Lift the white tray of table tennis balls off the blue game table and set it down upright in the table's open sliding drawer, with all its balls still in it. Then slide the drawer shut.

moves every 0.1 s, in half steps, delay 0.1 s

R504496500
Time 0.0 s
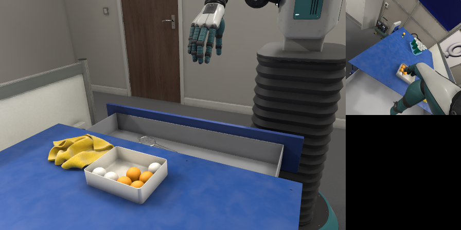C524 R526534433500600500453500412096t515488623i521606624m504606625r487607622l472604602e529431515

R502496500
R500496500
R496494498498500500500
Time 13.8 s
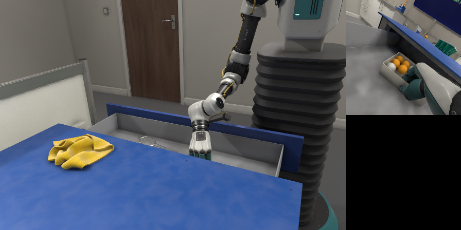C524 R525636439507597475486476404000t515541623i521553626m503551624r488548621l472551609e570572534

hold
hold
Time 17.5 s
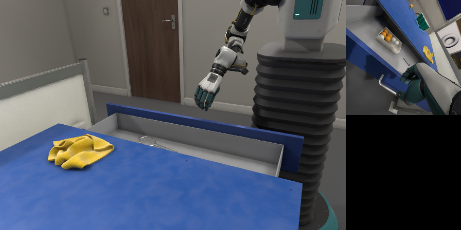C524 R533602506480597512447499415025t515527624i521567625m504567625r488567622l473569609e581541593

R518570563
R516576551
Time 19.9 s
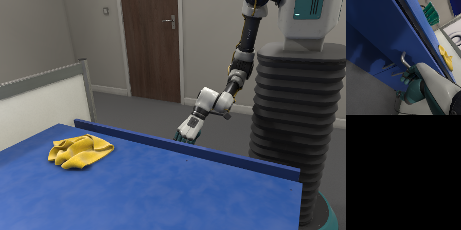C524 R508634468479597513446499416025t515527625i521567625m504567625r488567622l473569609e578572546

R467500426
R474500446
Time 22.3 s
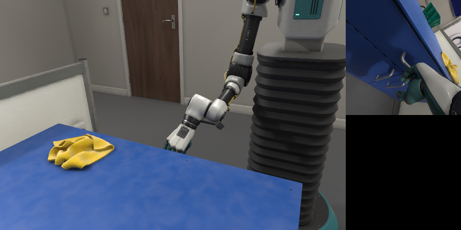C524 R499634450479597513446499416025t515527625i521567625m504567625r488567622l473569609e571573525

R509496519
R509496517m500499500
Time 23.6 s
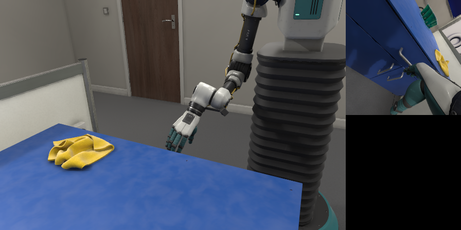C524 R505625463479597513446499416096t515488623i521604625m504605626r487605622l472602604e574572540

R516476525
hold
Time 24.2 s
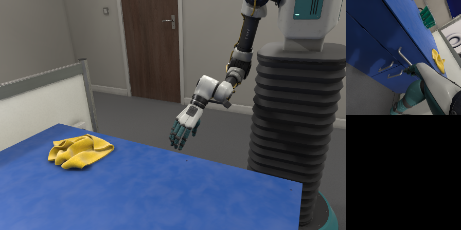C524 R508622468479597513446500416096t515488623i521604625m504606625r487607622l472604602e576571547

hold
hold
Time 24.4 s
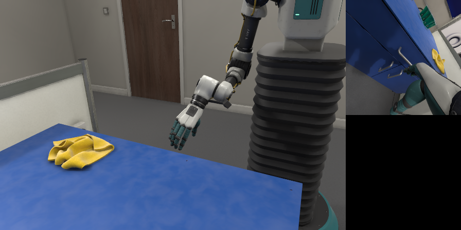C524 R508622468479597513446500416096t515488623i521604625m504606625r487607622l472604602e576571547

hold
hold
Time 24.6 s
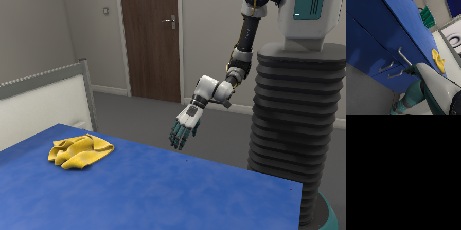C524 R508622468479597513446500416096t515488623i521604625m504606625r487607622l472604602e576571547

hold
hold
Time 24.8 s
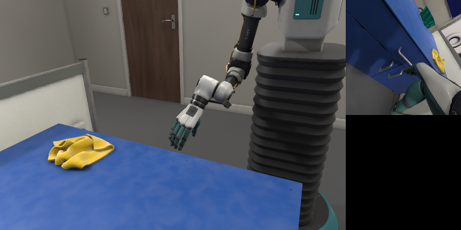C524 R508622468479597513446500416096t515488623i521604625m504606625r487607622l472604602e576571547

done
